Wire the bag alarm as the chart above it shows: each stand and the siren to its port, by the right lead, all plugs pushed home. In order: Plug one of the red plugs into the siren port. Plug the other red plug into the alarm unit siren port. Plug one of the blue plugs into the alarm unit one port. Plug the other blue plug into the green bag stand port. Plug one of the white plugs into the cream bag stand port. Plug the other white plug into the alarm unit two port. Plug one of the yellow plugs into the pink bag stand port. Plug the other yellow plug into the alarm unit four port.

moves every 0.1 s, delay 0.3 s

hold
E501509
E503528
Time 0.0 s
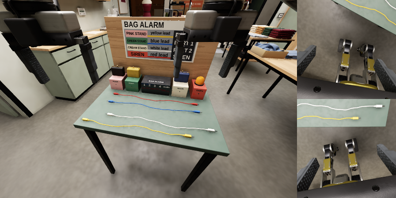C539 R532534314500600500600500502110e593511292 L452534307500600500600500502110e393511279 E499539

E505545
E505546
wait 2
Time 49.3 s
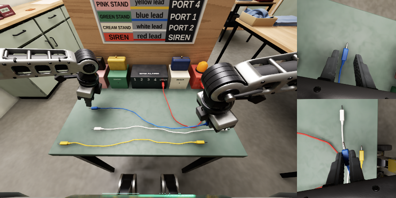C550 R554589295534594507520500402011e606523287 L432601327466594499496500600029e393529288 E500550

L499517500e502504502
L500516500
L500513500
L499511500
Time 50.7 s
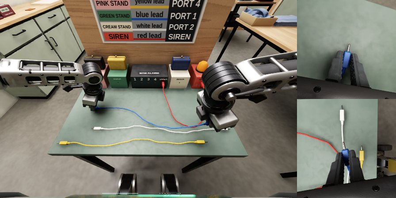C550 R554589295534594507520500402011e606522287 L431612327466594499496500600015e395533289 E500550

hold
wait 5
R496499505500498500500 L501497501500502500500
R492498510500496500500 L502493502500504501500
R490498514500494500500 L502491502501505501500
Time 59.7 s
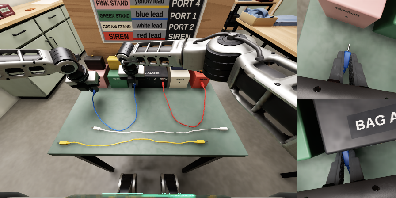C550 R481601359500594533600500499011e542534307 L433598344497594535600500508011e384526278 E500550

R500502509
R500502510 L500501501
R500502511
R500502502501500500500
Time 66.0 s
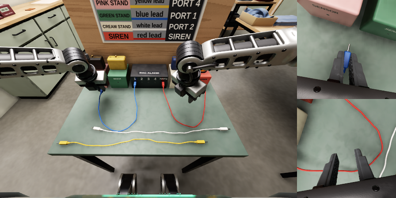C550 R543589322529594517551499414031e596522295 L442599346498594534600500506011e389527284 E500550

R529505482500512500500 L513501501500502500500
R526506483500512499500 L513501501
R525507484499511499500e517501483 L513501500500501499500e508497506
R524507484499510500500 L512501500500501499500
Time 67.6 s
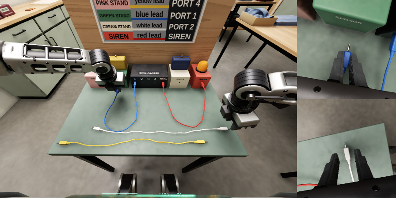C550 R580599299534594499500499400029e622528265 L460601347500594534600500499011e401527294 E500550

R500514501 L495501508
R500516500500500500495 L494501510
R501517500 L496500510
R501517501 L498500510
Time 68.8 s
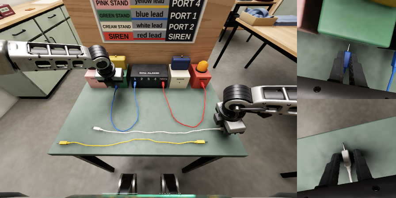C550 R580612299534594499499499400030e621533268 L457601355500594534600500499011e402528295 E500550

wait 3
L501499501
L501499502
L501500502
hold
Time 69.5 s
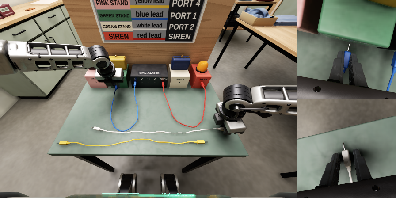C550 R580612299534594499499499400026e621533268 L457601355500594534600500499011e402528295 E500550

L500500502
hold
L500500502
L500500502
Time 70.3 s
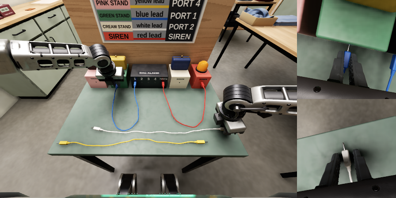C550 R580612299534594499499499400026e621533268 L457601356500594534600500499011e403528295 E500550

L500500503
L500500504
L500500504
L500500504
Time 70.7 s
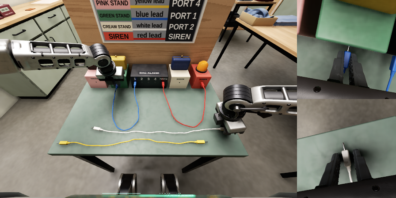C550 R580612299534594499499499400026e621533268 L457601357500594534600500499011e403529295 E500550

L500500503
L500500504
L500500505
L500500505
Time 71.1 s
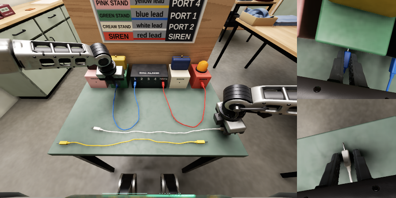C550 R580612299534594499499499400026e621533268 L457601358500594534600500499011e404529296 E500550

L500500506
L500500506
L500500507
hold
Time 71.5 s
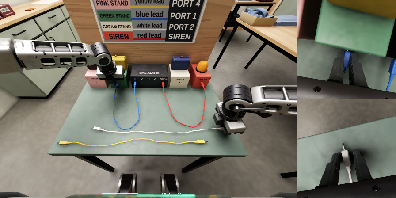C550 R580612299534594499499499400026e621533269 L457601358500594533600500499011e404529296 E500550

L501500506
L501500506
L501500506
L501500506e502497501
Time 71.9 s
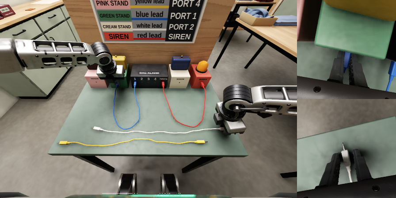C550 R580612299534594499499499400026e621533269 L457601359500594533600500499011e405529296 E500550

L501500507
L501500508
hold
L501500509
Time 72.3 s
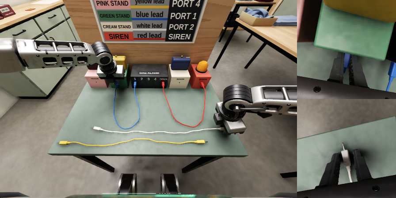C550 R580612299534594499499499400026e621533269 L458601360500594533600500500011e405528297 E500550

L501501510
L501501511
L501501501501500499500
hold
hold
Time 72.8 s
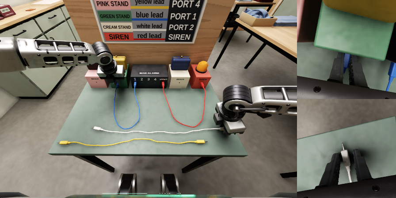C550 R580612299534594499499500400026e621533269 L457601360500595532600501500011e406529298 E500550

L501501502
hold
hold
R500500500500500500489 L501500502501501500500
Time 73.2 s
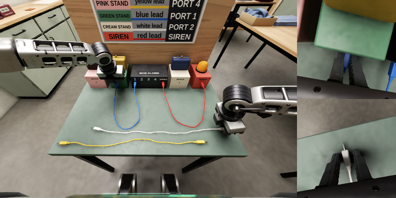C550 R580612299534594499499499400026e621533269 L457601359500594533600500500011e405529297 E500550

R500500500500500500474 L501500501
L501500500
hold
L501500499
L501500498
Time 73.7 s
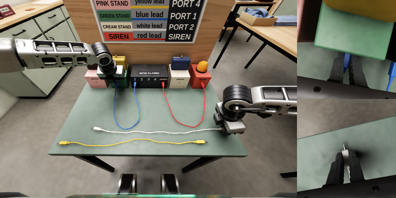C550 R580612299534594499499499400011e621533268 L457601359500594534600500499011e405529296 E500550

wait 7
L500500500500500500500
hold
hold
hold
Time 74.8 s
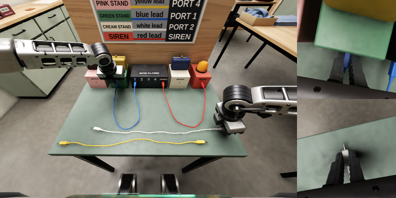C550 R580612299534594499499499400011e621533268 L457601359500594534600500499011e404529296 E500550

L500500500500500500517
hold
hold
hold
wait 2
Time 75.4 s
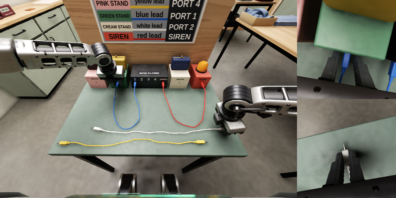C550 R580612299534594499499499400011e621533268 L457601359500594534600500499028e404529296 E500550

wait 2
L500497498
L500494497
L501491497500499499500
L501490497500498499500
L500490496499498500500
L499490495499497500500
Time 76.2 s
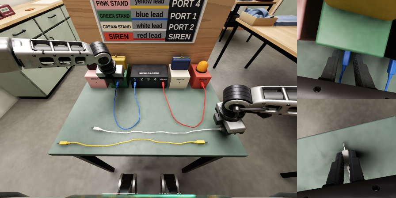C550 R580612299534594499499499400011e621533268 L458599358500594534600500500028e403528296 E500550

L498491494500496500500
L499492492500496500500
L499494492500496500500
L500497491500495500500
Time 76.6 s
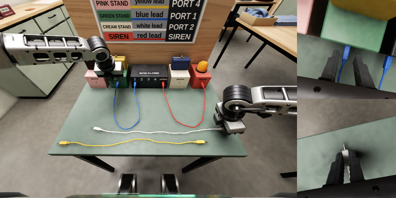C550 R580612299534594499499499400011e621533268 L457595356499594534600499504028e402526295 E500550

L499499489500492500500
L497500487500490500500
L495500484500488500500
L494500482500487500500e497496497
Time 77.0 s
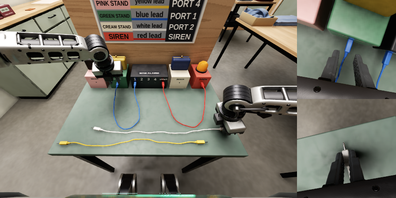C550 R580612299534594499499499400011e621533268 L457593352496594534599499513028e401525294 E500550

L493500480500485500500
L493499478499483500500
L493499477499482500500
L493500476500482501500
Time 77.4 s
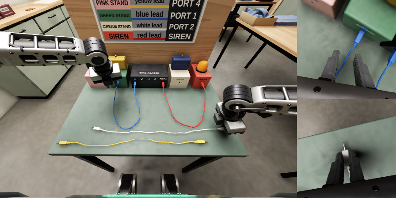C550 R580611299534594499499499400011e621532268 L455592345491594533595499530028e399523293 E500550

L493500475500482501500
L493500474499482500504
L493500475499483500500
L493500477500484500500e496497497
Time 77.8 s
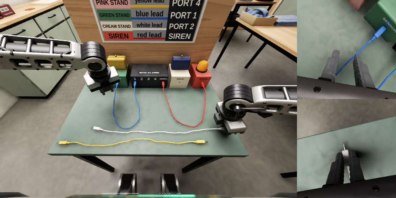C550 R580611299534594499499499400011e621532268 L452592334481594529584500555028e398523291 E500550

L494501479500485500500
L494502480499486500500
L494503480499487500500
L495504480500487500503
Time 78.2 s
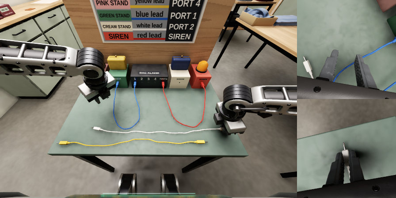C550 R580612299534594499499499400011e620533268 L448593323475594523565499576032e396523289 E500550

L496505480500487500500
L496506481499488500496
L496506483499489500500
L496506484500490500500
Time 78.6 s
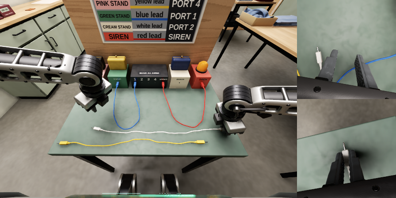C550 R580612299534594499499499400011e620533268 L446594314471594516548500588035e394525288 E500550

L496505484500490501500
L497505485500491500500
L497505486500492500500e500500499
L497504487499493500500
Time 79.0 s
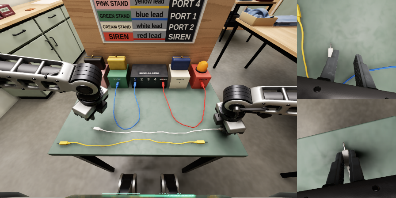C550 R580612299534594499499499400011e621533268 L444597306468594511533500594029e393527288 E500550

L498503488499493500500
L499503490500494500500
L499502495
hold
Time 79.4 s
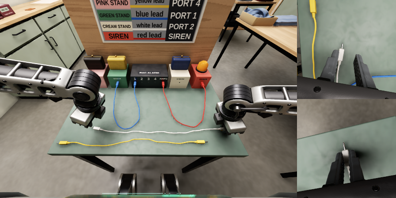C550 R580611299534594499499499400011e621533268 L443598300467594507521500598029e392527287 E500550

L500500500
hold
L500501500
L501505500
L501510500500500500503
L501514500
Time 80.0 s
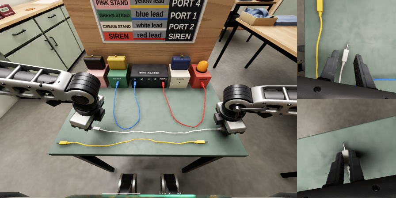C550 R580611299534594499499499400011e621533268 L443599299467594506519500598029e392528287 E500550

L501516500500500500494
L501517500
L500517500
L500515500
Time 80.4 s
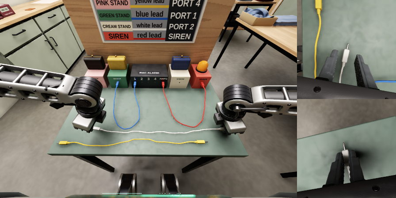C550 R580611299534594499499499400011e621533268 L443604299467594506519500598032e393531288 E500550

L501511500
L501506500501500501500
hold
L500500500500500500500
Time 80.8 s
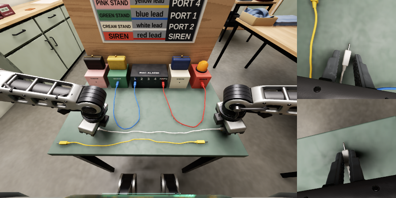C550 R580611299534594499499499400011e621533268 L443611299467594506519500598026e394535289 E500550

hold
L500500500500500499489
hold
L500500500500500500500
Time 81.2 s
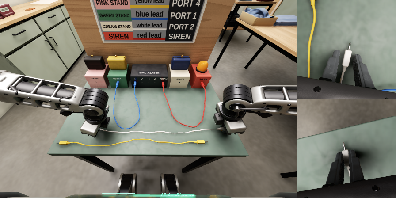C550 R580611299534594499499499400011e621533268 L444612299466594507519500598026e395535289 E500550

hold
hold
L500500500500500500485
hold
hold
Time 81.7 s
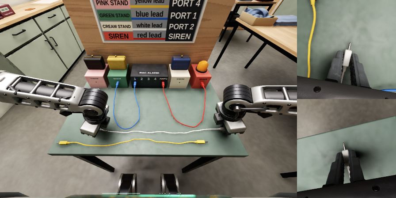C550 R580611299534594499499499400011e621533268 L444612299467594507519500598015e395535289 E500550

hold
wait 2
R499496500500498500500 L501497501500501500500
R498492500500497500500 L501493501500503500500
R498490501500496500500 L502489502500504500500
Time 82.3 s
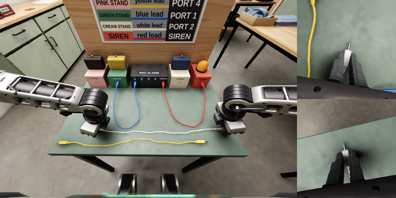C550 R580611299534594499499499400011e621533268 L444612299467594507519500598011e395535289 E500550

R497490501500495500500 L502488502500504500500
R496489502500494500500 L503488502500505500500e502489502
R496488502500493500500 L504488503500506500500
R496487503500492500500 L505488504500506500500
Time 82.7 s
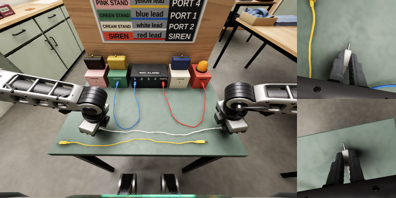C550 R580608299534594501504499400011e621531268 L444608300467594508523500597011e394533289 E500550

R494487504500492500500 L506488504500507500500
R493487505500491500500 L507487505500508500500
R493488506500490500500 L508487506500509500500
R492488507500490500500 L509488507500509500500
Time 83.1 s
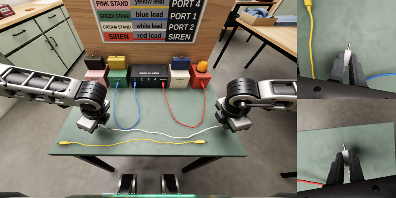C550 R578603300534594505516500401011e621530268 L446603301468594511532500595011e395529290 E500550

R491488507500489500500 L509488507500510500500
R490489509500487500500 L510488509500511500500
R488489511500486500500 L512489511500512500500
R486489514500485500500 L515489514500514500500
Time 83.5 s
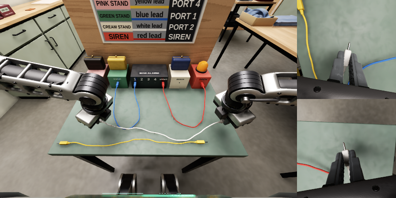C550 R574597303533594510530500405011e620528269 L450598304470594516545500589011e397526291 E500550

R485489517500483501500 L517489517500515500500
R484490520500482501500 L520490519500516500500
R482490521501482500500e490491513 L522491520500517500500
R481491522501482500500 L522492522500517500500e514492508
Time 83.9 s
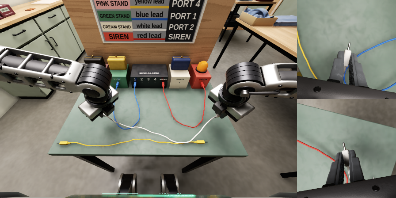C550 R568592308530594517551499414011e618525273 L456592309473594521562500578011e401523294 E500550

R481491523500482500500 L522492523501516500500
R482493524500482500500 L522493523501516500500
R482496523500483500500 L521496521500515500500
R483499520500484500500 L520498520500514499500
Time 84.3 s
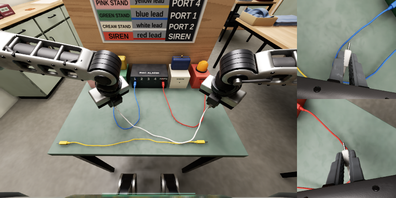C550 R560588318523594525573500432011e613522279 L465589319479594527580500560011e408521297 E500550

R483502518501485501500 L520501519500513499500
R483504518501486501500 L521504519500513500500
R484507519500486500500 L521506518501512500500
R485509519500487500500 L520508517501511500500
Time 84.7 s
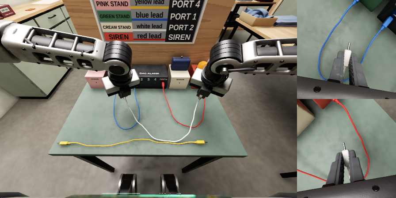C550 R553587328516594530588500453011e608521284 L474587328486594531591500541011e413521300 E500550

R486509517500488500500 L519510517500511500500
R488510515500489500500 L517511516500510499500e515504505
R489510514500490501500 L515511514500508499500
R491509512500491501500 L512510511500507500500
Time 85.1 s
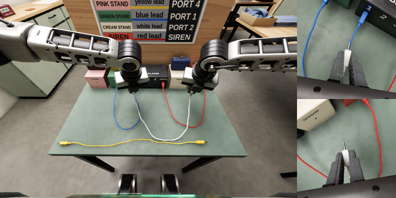C550 R545591336510594533596500472011e604523289 L484590336491594534597501523011e420524303 E500550

R493509510501493500500 L509509509500507500500
R495509509501494500500 L506508508500506500500
R495509508500494500500 L504508506500505500500
R496508507500495500500 L504509505501504500500
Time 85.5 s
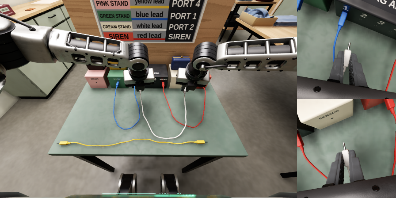C550 R541594342504594534599500486011e601525292 L490595342496594534599500511011e425525305 E500550

R497508506500496500500 L503508504501503500500
R498508504500497500500 L502506504500503500500
R499507503500497500500 L502506504
R499506502500497500500 L501506502500502500500
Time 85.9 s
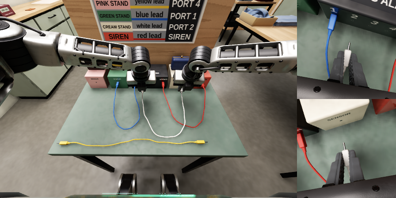C550 R539598345502594534600500495011e599527293 L492599345498594535600500504011e426528305 E500550

R499505502 L500505501
R499503501500499500500 L500503501500501499500
hold
L500499500500500500500
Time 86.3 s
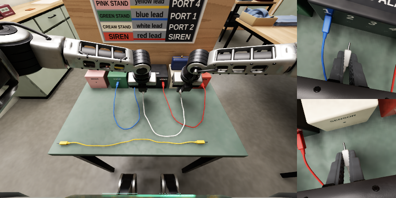C550 R538601346500594534600500499011e598529294 L492601346500594535600501500011e427529305 E500550

hold
R501500501
R503500503 L498500503
R504500506 L496500506
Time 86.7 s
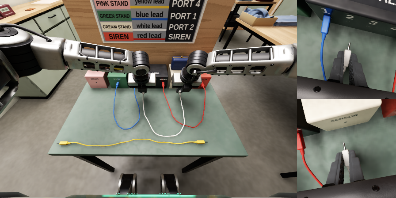C550 R538602347500594534600500500011e598529294 L492602346500594534600500499011e427530305 E500550

R504499508 L495500509
R505499510 L496500511
R505499511 L497499511
R503500510 L498499510500500501500
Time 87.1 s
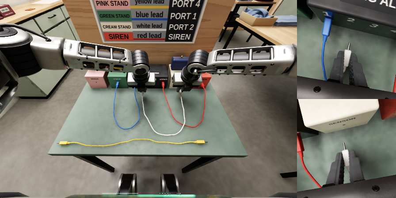C550 R540602349500594534600500500011e598529294 L491602348500594534600500499011e426530305 E500550

R501500508 L498500508
R501500507 L499500507500500500500
hold
hold
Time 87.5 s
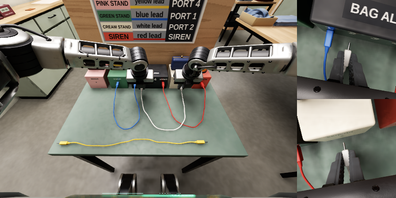C550 R541602353500594534600500500011e598529294 L490601352500594534600501499011e427530305 E500550

hold
hold
R499500500
R499500501
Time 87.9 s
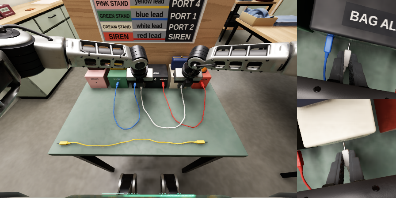C550 R541602354500594534600500500011e597529295 L490601354500594534600501499011e427530306 E500550

hold
R500500502
hold
R500499502
R500499502
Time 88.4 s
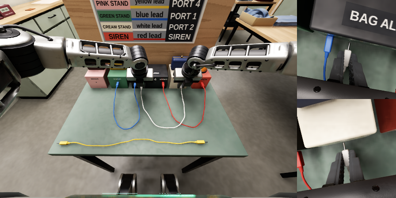C550 R541602355500594534600500500011e597529295 L490601354500594534600501499011e427530306 E500550

R500500502
R500500503
R500500503500501500500
hold
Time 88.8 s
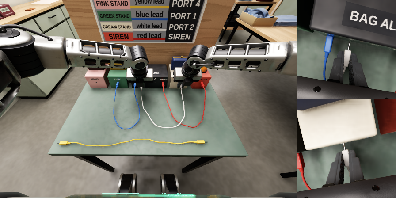C550 R541601356500594534600500500011e596529295 L490601354500594534600501499011e427530306 E500550

R500500503
hold
R500500503
R500500503
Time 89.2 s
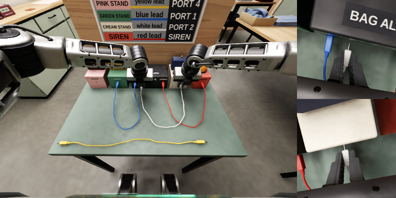C550 R541601356500594534600500499011e596529296 L490601354500594534600501499011e427530306 E500550

R500500504
R500500504
R500500504
R500500505
